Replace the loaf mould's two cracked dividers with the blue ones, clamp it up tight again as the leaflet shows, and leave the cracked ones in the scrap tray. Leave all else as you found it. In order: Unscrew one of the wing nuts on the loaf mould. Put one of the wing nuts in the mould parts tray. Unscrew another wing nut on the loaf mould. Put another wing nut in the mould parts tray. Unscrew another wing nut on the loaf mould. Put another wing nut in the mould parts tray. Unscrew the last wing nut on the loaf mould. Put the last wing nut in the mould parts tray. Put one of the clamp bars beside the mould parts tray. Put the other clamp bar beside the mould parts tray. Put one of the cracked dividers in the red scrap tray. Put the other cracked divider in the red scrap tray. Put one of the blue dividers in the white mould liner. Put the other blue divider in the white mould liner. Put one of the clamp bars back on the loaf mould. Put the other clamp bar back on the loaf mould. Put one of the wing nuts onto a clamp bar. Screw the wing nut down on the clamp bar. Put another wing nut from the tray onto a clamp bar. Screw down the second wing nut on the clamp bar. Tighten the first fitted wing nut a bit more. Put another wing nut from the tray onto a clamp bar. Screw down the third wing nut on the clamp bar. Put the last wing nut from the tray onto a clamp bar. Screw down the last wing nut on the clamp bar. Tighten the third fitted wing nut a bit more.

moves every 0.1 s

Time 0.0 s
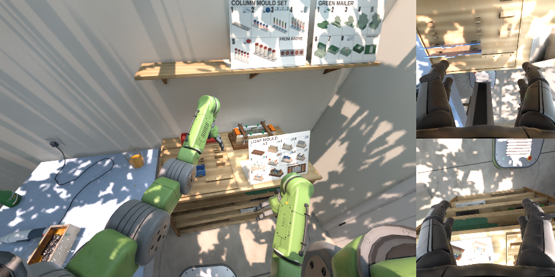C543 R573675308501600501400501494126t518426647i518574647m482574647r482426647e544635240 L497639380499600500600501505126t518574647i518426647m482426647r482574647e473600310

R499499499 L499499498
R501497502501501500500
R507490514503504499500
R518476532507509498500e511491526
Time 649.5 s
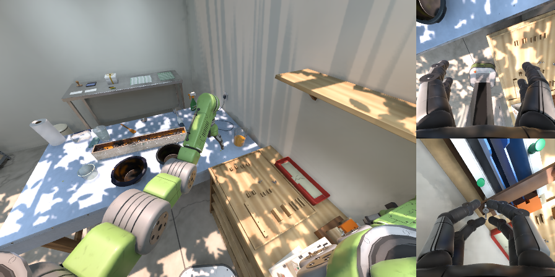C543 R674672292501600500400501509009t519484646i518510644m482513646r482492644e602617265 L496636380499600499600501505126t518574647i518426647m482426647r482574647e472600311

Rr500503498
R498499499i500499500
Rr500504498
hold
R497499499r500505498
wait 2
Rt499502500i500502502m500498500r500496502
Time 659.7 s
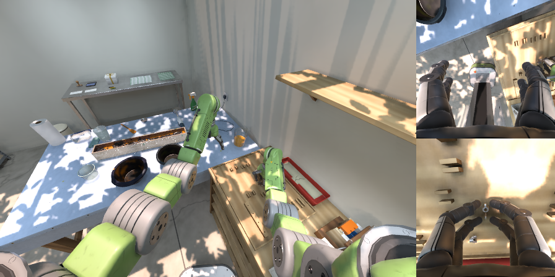C543 R581703365500600499464501593014t518485647i518515647m482515646r482485647e559633291 L497637380499600499600501505126t518574647i518426647m482426647r482574647e473601311

R499503498
hold
hold
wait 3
R500499499
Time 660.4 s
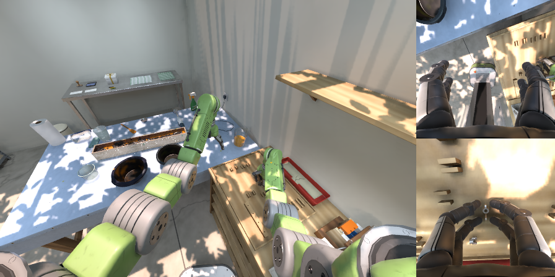C543 R581704365501600499464501593014t518485647i518515647m482515646r482485647e559634291 L497637380499600499600501505126t518574647i518426647m482426647r482574647e473601311

hold
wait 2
R499498498
R498498498
hold
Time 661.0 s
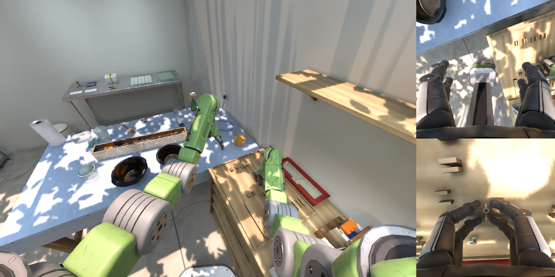C543 R581704365500600499464501593014t518485647i518515647m482515646r482485647e559634291 L497637380499600499600501505126t518574647i518426647m482426647r482574647e473601311

R498498499
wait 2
R499499498
hold
Rt500503500i500497500m500498500r500503500
Rt500506500i500495500m500496500r500505500
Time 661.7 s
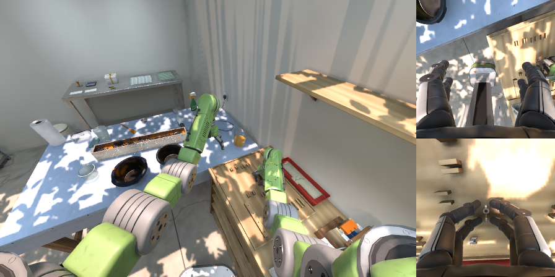C543 R581704365501600499464501593012t518486647i518514647m482514646r482486647e559634291 L497637380499600499600501505126t518574647i518426647m482426647r482574647e473601311

Ri500495500m500496500
Rt500506500i500495500m500496500r500505500
Rt500506500i500495500m500496500r500505500
Ri500495500m500496500r500505500
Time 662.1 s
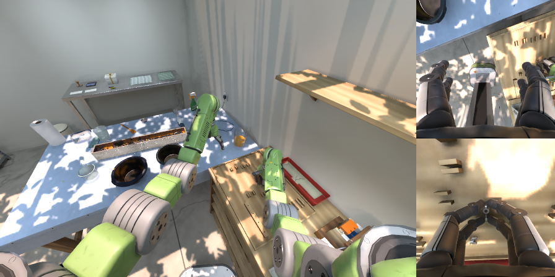C543 R581704365501600499464501593000t518493647i518509647m482510647r482492647e559634291 L497637380499600499600501505126t518574647i518426647m482426647r482574647e473601311

Rt500500499i500499499m500495500r500505500
Rt500504498i500495498m500497499r500503498
Rt500508496i500490495m500492496r500508495
Rt500511495i500485493m500488493r500513493
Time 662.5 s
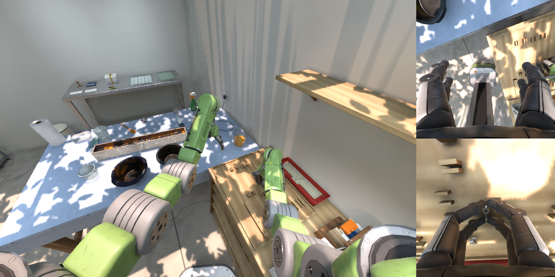C543 R581704365501600499464501593000t518494647i518509647m482508646r482493646e559634291 L497637380499600499600501505126t518574647i518426647m482426647r482574647e473601311

Rt500508496i500488494m500490495r500511495
Ri500488495m500491496r500510496
Rt500508497
Ri500488495
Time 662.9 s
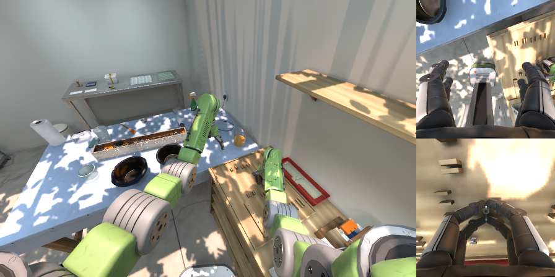C543 R581704365501600499464501593000t518494647i518508647m482508646r482493646e559634291 L497637380499600499600501505126t518574647i518426647m482426647r482574647e473601311

R499497499
R499495499i500487494m500490495r500511495
R499492499t500509496
R499490498i500486494m500489495r500512495
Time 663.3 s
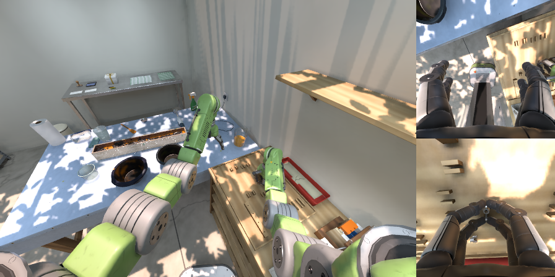C543 R581702365501600499464501593000t518495647i518508647m482508646r482494646e559634290 L497637380499600499600501505126t518574647i518426647m482426647r482574647e473601311

R499489499
R500488498r500512494
R503484494500496500500i500485493m500488495
R507478489500493500500r500513494
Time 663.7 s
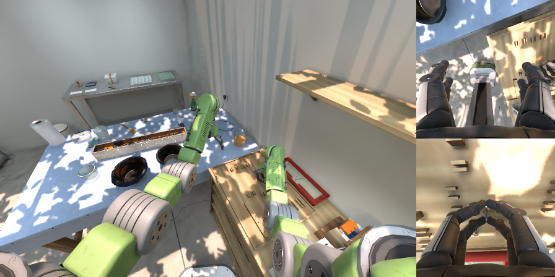C543 R582696363501600500461501592000t518495647i518508647m482508646r482494646e559634289 L497637380499600499600501505126t518574647i518426647m482426647r482574647e473601311

R513471484500488500500t500510495i500484493m500487494r500513494
R518465479500485500500m500486494
R521464476499483500500
R522467474499483500500
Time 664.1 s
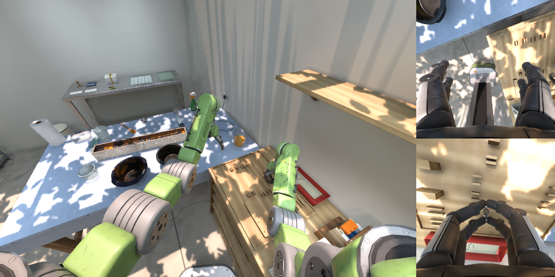C543 R590683355501600500442500582000t518495647i518508647m482508646r482494646e561634285 L497637380499600499600501505126t518574647i518426647m482426647r482574647e473601311

R524471473499483500500
R526475472499482500500
R529477470499482500500
R531478469499482499500
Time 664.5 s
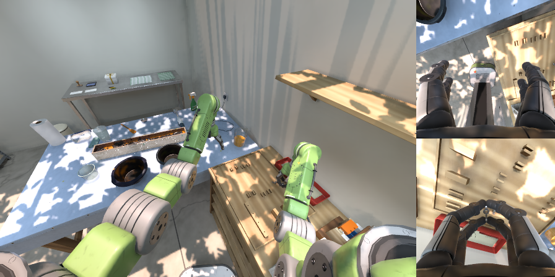C543 R601672344501600501424500565000t518495647i518508647m482508646r482494646e564631279 L497637380499600499600501505126t518574647i518426647m482426647r482574647e473601311

R532479467499482499500
R533482466499482500500
R534484465499482500500
R534487465499482500500
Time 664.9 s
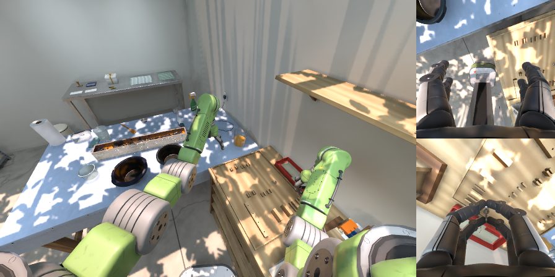C543 R615665330501600501410500543000t518495647i518508647m482508646r482494646e568626273 L497637380499600499600501505126t518574647i518426647m482426647r482574647e473601311

R532490465499482500500
R531494464499482499500
R530496464499483499500
R530497463500483500500
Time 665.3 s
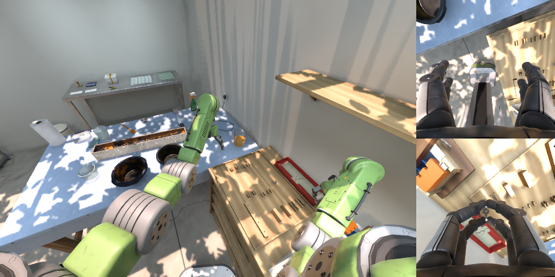C543 R629663316500600500402500518000t518495647i518508647m482508646r482494646e572622268 L496637380499600499600501505126t518574647i518426647m482426647r482574647e473601311

R529497463500482500500
R528498462500482499500
R527499461499482499500
R527499460499483499500
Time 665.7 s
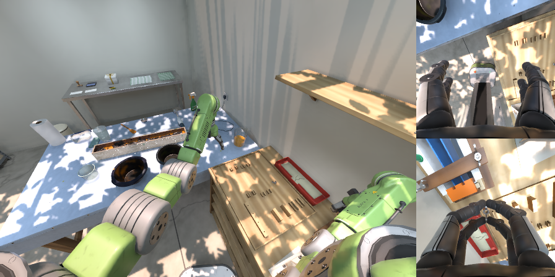C543 R641663300500600501400500492000t518495647i518508647m482508646r482494646e576620262 L496637380499600499600501505126t518574647i518426647m482426647r482574647e473601311

R527499460500483499500
R528498461500482499500
R528498461500482500500
R529498462499483500500
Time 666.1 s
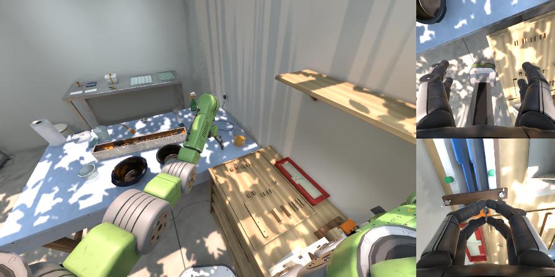C543 R653663284500600501405500467000t518495646i518508647m482508646r482494646e582617258 L496637380499600499600501505126t518574647i518426647m482426647r482574647e473601311

R529499462499483499500
R530499463500482499500
R530500463500483499500
R531500463500483499500
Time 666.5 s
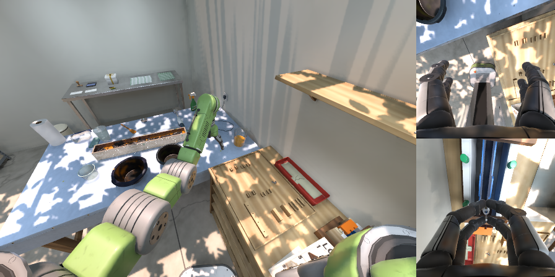C543 R666663269500600501417500445000t518495646i518507647m482508646r482494646e590613254 L496637380499600499600501505126t518574647i518426647m482426647r482574647e473601311

R532502463500483499500
R533502465500484499500
R534504468500484499500
R534505473500485499500
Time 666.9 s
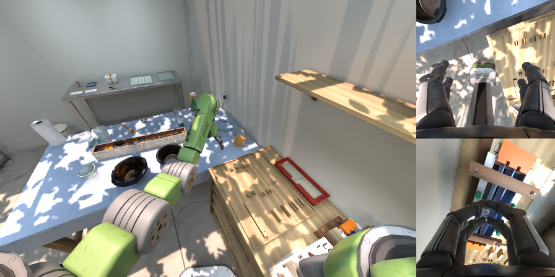C543 R680665256499600501432500426000t519495646i518507646m482508646r482494646e602608249 L496637380499600500600501505126t518574647i518426647m482426647r482574647e472601312

R529507481500489498500i501485493m501486493r501514493
R522507488500493498500
R511505495
hold
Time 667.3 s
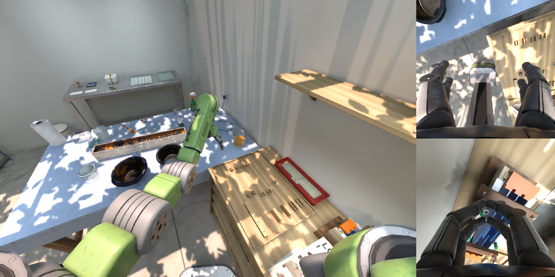C543 R688668252499600501439500421000t519495646i518507646m482508646r482494646e611603247 L496637380499600499600501505126t518574647i518426647m482426647r482574647e472601312

Rt499508496i501487494m501488495r501512495
Rt499507497i501490495m501491496r501509496
Ri501490495m501491496r501509496
R499499499i501490496m501490496r501510496
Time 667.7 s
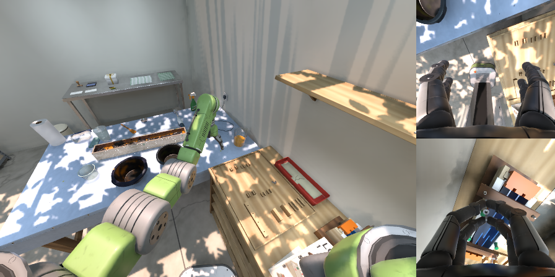C543 R689668252500600501439501421000t518495647i518508646m482508646r482494646e611604247 L496637380499600499600501505126t518574647i518426647m482426647r482574647e472601312

R501499497i501489496m501490496r501510496
R505499495
R509500492
R511500490
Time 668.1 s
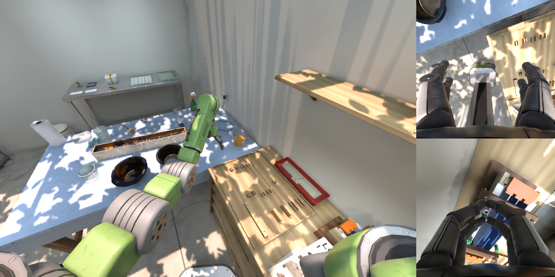C543 R691668250500600501439501421000t518495647i518507647m482508646r482494646e613602246 L496637380499600499600501505126t518574647i518426647m482426647r482574647e472601312

R511500489i501488495m501489495r501511495
R509500491i501489495m501490496r501510496
R505499494t500508496i501488494m501488494r501511494
Rt500507497i501490495m501490496r501510496
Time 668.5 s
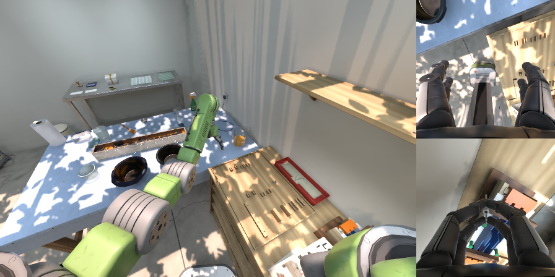C543 R695669247500600501439501421000t518495647i518507647m482508646r482494646e617599245 L496637380499600499600501505126t518574647i518426647m482426647r482574647e472601312

Ri501490495m501490495r501510495
Ri501490496m501490496r501510496
Ri501490496m501490496r501510496
Ri501490496m501490496r501510496
Ri501489495m501490495r501510495
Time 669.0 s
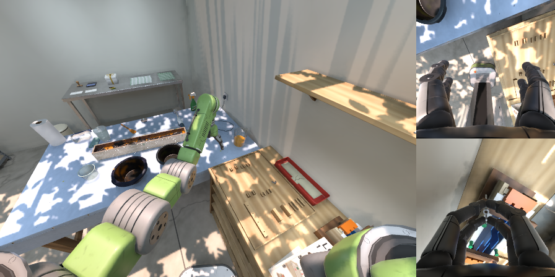C543 R695668247500600501439501421000t518495647i518507647m482508646r482494646e617599245 L496637380499600499600501505126t518574647i518426647m482426647r482574647e472601312

R499500499
Ri501489495m501490495r501510495
Ri501490496m501490496r501510496
Ri501490496m501490496r501510496
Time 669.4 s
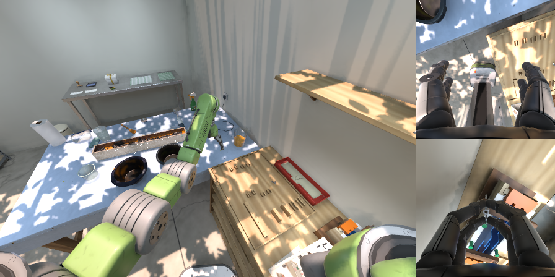C543 R695669247500600501439501421000t518495647i518507647m482508646r482494646e617599245 L496637380499600499600501505126t518574647i518426647m482426647r482574647e472601312

Ri501490496m501490496r501510496
R498499498t499507497i501489495m501490495r501510495
R498500498i501489495m501490495r501510495
R498501499i501489495m501490495r501510495
R499501499i501489495m501490496r501509496
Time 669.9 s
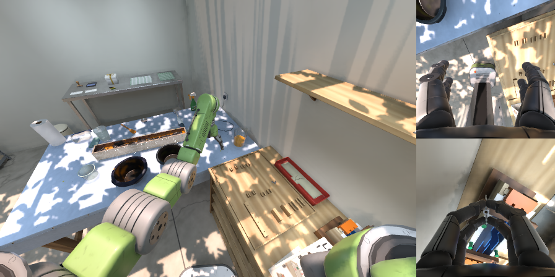C543 R695669247500600501439501421000t518495647i518507647m482509646r482494646e617599245 L496637380499600499600501505126t518574647i518426647m482426647r482574647e472601312

R499501499i501489495m501490496r501509496
R498501499i501490495m501490496r501509496
R498501499i501490496m501490496r501509496
R498501499i501490496m501490496r501509496
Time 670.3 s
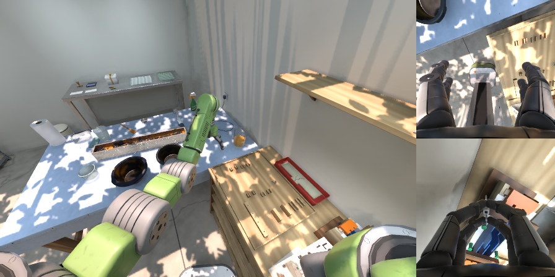C543 R695670247500600501439501421000t518495647i518507647m482509646r482494646e617600245 L496637380499600499600501505126t518574647i518426647m482426647r482574647e472601312

R498501499i501490496m501489496r501509496
R498501499i501489495m501489496r501509496
R499501499i501489495m501489496r501509496
R499501498i501489495m501490495r501510496
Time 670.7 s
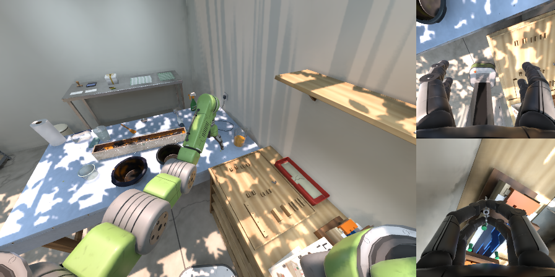C543 R695671247500600501439501421000t518495647i518507647m482508646r482494646e618600245 L496637380499600499600501505126t518574647i518426647m482426647r482574647e472601312

R498499499i501489495m501489495r501510495
Ri501490495m501490495r501510495
Ri501490496m501490496r501510496
Ri501490496m501490496r501510496
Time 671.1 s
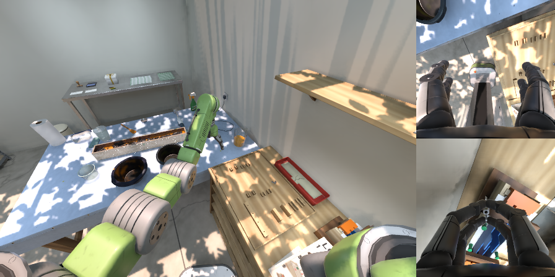C543 R695671247500600501439501421000t518495647i518507647m482508646r482494646e617600245 L496637380499600499600501505126t518574647i518426647m482426647r482574647e472601312

Ri501490496m501490496r501510496
Ri501489495m501490495r501510495
Ri501489495m501490495r501510495
Ri501489495m501490495r501510495
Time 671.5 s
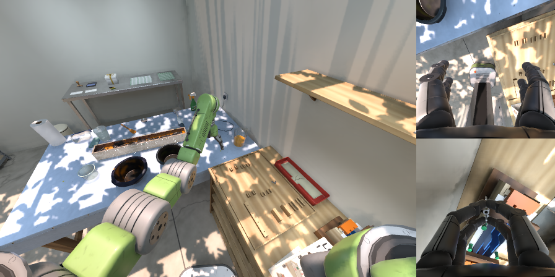C543 R695671247500600501439501421000t518495647i518507647m482508646r482494646e617600245 L496637380499600499600501505126t518574647i518426647m482426647r482574647e472601312

R498500499i501490496m501490496r501510496
Ri501490496m501490496r501510496
R498501499i501490496m501490496r501510496
Ri501489495m501490495r501510495
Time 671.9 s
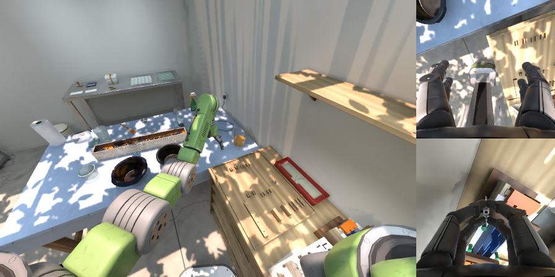C543 R695672247500600501439501421000t518495647i518507647m482509646r482494646e617600245 L496637380499600499600501505126t518574647i518426647m482426647r482574647e472601312

R499500499i501489495m501490495r501510495
R499500498i501489495m501490495r501510495
Ri501490496m501490496r501510496
Ri501490495m501489496r501509496
hold
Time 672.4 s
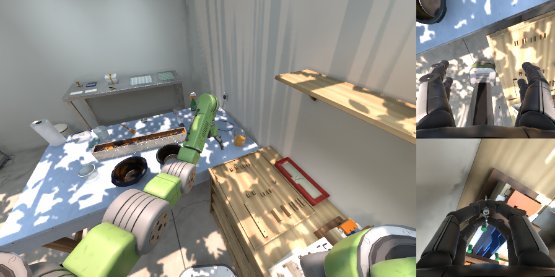C543 R695672247500600501439501421000t518495647i518507646m482508646r482494646e618600245 L496637380499600499600501505126t518574647i518426647m482426647r482574647e472601312

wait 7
R499500498
hold
R498500498t500508497i501489496m501488495r501511495
Rt500506497i501491496m501489495r501510495
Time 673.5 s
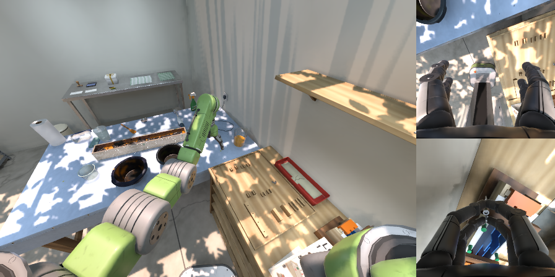C543 R695672247500600501439501421000t518495647i518506646m482508646r482494646e618600245 L496637380499600499600501505126t518574647i518426647m482426647r482574647e472601311

Rt500507497i501491496m501489495r501511495
R498500499t500508496i501490495m501488494r501513494
Ri501489495m501486494r501514494
Rt500509496i501488495m501486494r501515493
Rt500506497i500491496m500491497r500510496
Rt500507496i500490495m500490496r500511495
Rt500508496i500488494m500488495r500513494
Rt499507496i500489494m500489495r500512494
R498499499t499503498i500494497m500493497r500507497
R497498500t499497500i500501500m500499500r500500499
R496498500t499494501i500504501m500502501r500497501
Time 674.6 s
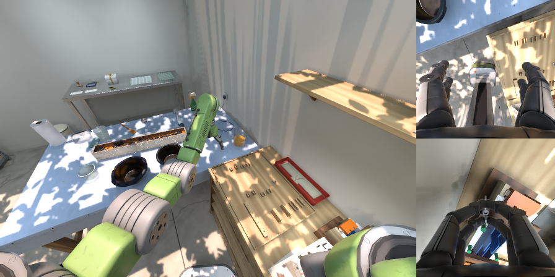C543 R695672247500600501439501421000t519494646i518507646m482508646r482492646e617600245 L496637380499600499600501505126t518574647i518426647m482426647r482574647e472601312

R496498501500506500500t499494501i500505501
R496498501500523500500m500502500r500498500
R498498500500539500500t500498500m500502500r500499500
R499498499500550500500t500500499i500501500
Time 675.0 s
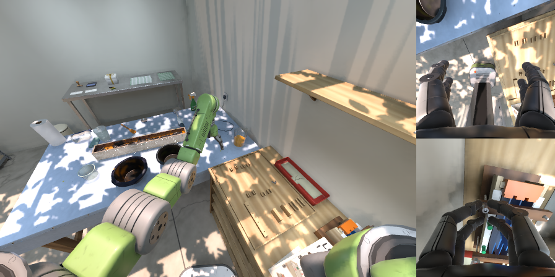C543 R694672247500600501413501450008t518487648i518511647m482512647r482490647e617602245 L496637380499600499600501505126t518574647i518426647m482426647r482574647e472601312

R499498498500555500500t500502499i500499500m500499500
R498499498500558500500t500503499i500499500
R498499498500558500500t500504499i500497499m500496499r500503499
R498499499500558500500t500507497i500492497m500491496r500508497
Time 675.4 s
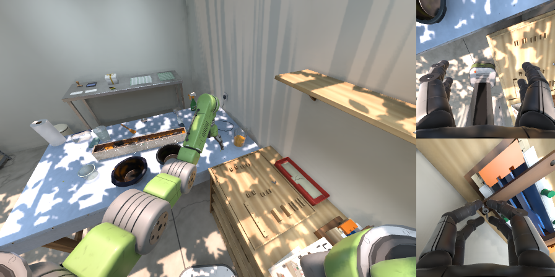C543 R694672247501600500405501531005t518488647i518509646m482512647r482491646e616605245 L496637380499600499600501505126t518574647i518426647m482426647r482574647e472601312

R498499499500558500500t500510495i500488494m500486493r500513494
R498499499500557500500t500508496i500491496m500489495r500509496
R498498499500557500500t500506498i500496498m500492497r500506498
R498497499500558500500t500508497i500494497m500490496r500508497
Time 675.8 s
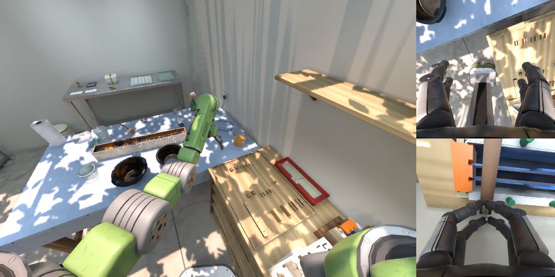C543 R694672246501600499458501591000t518490646i518505644m482509646r482495645e616608245 L496637380499600499600501505126t518574647i518426647m482426647r482574647e472601311

R498498499500558500500i500493497
R498498499500558500500t500507497i500494498m500491496r500507497
R498498499500556500500t500505498i500496499m500493497r500504498
R498498499500551500500t500504498i500498499m500494498r500502499
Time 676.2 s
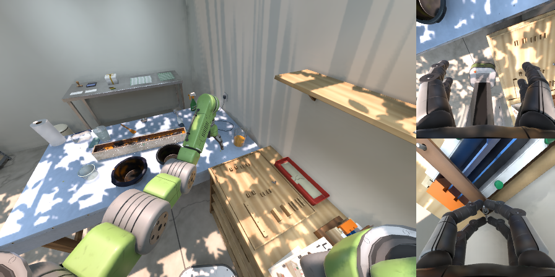C543 R694672246500600499538501593000t518490646i518505645m482510646r482495645e616609245 L496637380499600499600501505126t518574647i518426647m482426647r482574647e472601312

R498498499500540500500t500503498i500499499m500496498r500501499
R498498499500521500500t500502499i500501500m500497499r500500499
Rt500503499i500499499m500496498r500501499
Rt500506498i500495498m500492497r500505498
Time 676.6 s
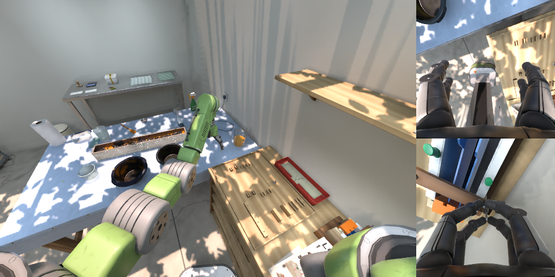C543 R694672246499600499561501579001t518489646i518506645m482510646r482494645e617609245 L496637380499600499600501505126t518574647i518426647m482426647r482574647e472601312

Rt500508497i500491496m500489495r500509496
hold
Ri500493497m500490496r500507497
R497497500t500506498i500495498m500492497r500506498
Rt500505498i500496498m500493497r500505498
Rt500504498i500497498m500494497r500504498
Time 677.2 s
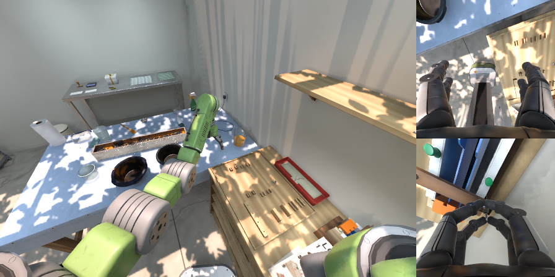C543 R693672247499600499561501579000t518490646i518505645m482510646r482495645e616610245 L496637380499600499600501505126t518574647i518426647m482426647r482574647e472601312

Rt500503499i500498499m500496499r500502499
Rt500502499i500499500m500497499r500500499
Rt500501499i500499500m500498499
Rt500501500i500499500m500499500r500501500
Rt500501500i500500499m500500499r500501500
Rt500499500i500501500m500501500r500499500
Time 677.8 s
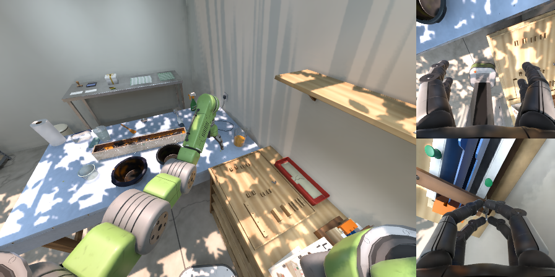C543 R694672247499600499561501579001t518489647i518506645m482511646r482493645e617610245 L496637380499600499600501505126t518574647i518426647m482426647r482574647e472601312

Rt500498500i500502500m500501500
Rt500497500i500503500m500502500r500498500
Rt500495500i500506500m500504500r500495500
Rt500490500i500512501m500510500r500487501
Rt500490500i500515501m500511500r500485501
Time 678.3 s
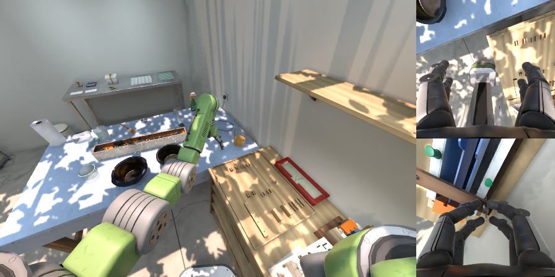C543 R694672247499600499561501579013t518483647i518512645m482515646r482488645e617610245 L496637380499600499600501505126t518574647i518426647m482426647r482574647e472601312

Rt500492500i500512501m500509500
Ri500507501r500493501
hold
hold
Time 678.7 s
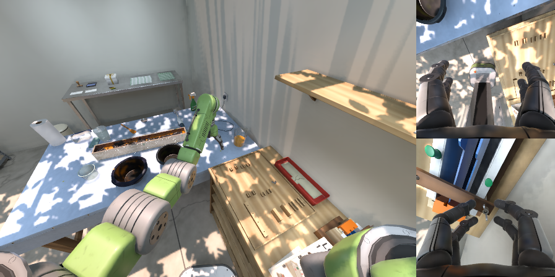C543 R694672247499600499561501579032t518475647i518523646m482524646r482476647e617610245 L496637380499600499600501505126t518574647i518426647m482426647r482574647e472601312

R498499499500486500500i500501500
R499499499500468500500
R499499499500454500500
R498499499500447500500
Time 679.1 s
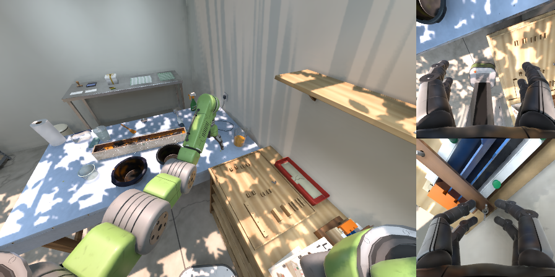C543 R694672247500600499526501597033t518475647i518524646m482524646r482476647e617609245 L496637380499600499600501505126t518574647i518426647m482426647r482574647e472601312

R498499499501443500500
R498498499501442500500
R499498499500443499500
R498499499500443500500
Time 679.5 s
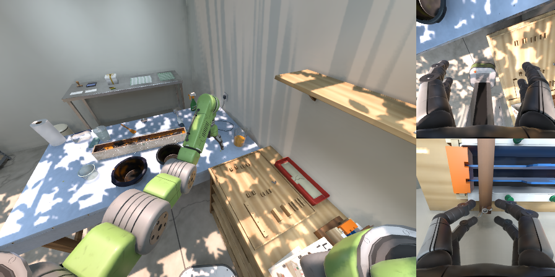C543 R694672247501600500447501585033t518475647i518524646m482524646r482476647e616608245 L496637380499600499600501505126t518574647i518426647m482426647r482574647e472601312

R498499499500442500500
R499498499500442500500e501491500
R498499499500442500500
R499498499500442499500
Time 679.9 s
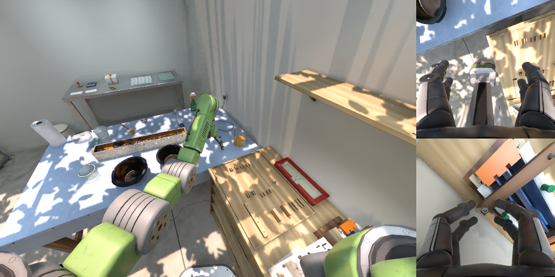C543 R694672247501600500402501517033t518475647i518524646m482524646r482476647e617606245 L496638380499600499600501505126t518574647i518426647m482426647r482574647e472601311

R498500498500442500500
R498499498500443500500
R498498499500447500500
R498499499500453500500e501491500
